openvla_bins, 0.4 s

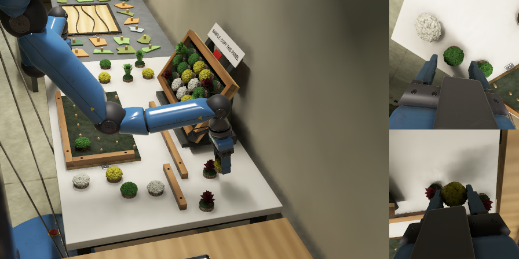R 90 112 1530, 9 80 59, 31 55 -78, 53. L -582 -285 2084, -8 83 55, 74 42 -52, 72. Base. Camera 1027, 8 -83 -55

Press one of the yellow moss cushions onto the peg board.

128 127 129 128 128 128 106 128 128 128 128 128 128 194 128 128 128
